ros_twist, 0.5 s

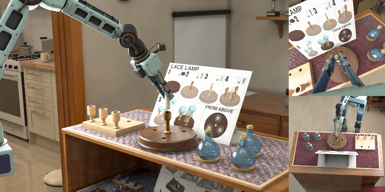R 697 -1 206, 58 6 -81, 11 -99 0, 18. Camera -153 -1380 546, 47 86 -21, 87 -48 -2

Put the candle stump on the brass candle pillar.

twist: {linear: {x: -0.001, y: 0.002, z: -0.019}, angular: {x: 0.00, y: 0.00, z: 0.00}}
gripper: {position: 0.009}
